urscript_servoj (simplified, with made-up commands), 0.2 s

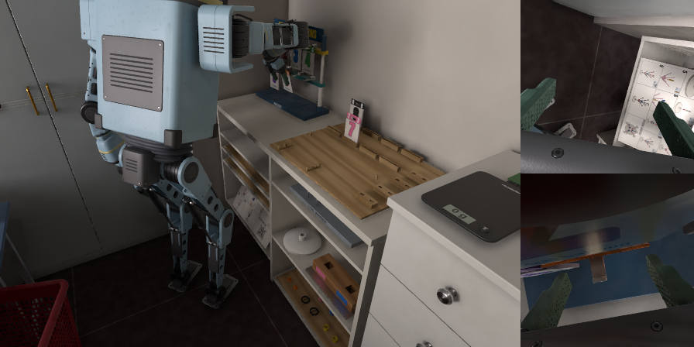R joints 99 17 -101 70 61 -73 91, 636 -143 894, 38 -21 -90, -49 -87 -1, 85. L joints 1 26 -49 46 -136 -22 -115, 132 298 441, 55 -22 -80, 66 -48 58, 110. Torso joints 474. Base. Camera -882 -819 1435, 74 39 -55, 45 -89 -3
right: servoj([1.7362, 0.2998, -1.7670, 1.2278, 1.0622, -1.2800, 1.5934])
right: rq_move(58)
left: servoj([0.0172, 0.4480, -0.8485, 0.7955, -2.3774, -0.3806, -2.0051])
left: rq_move(0)
set_torso([0.474])
set_base([0.000, 0.000, 0.0000])

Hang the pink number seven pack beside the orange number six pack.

set_base([0.000, 0.000, 0.0001])
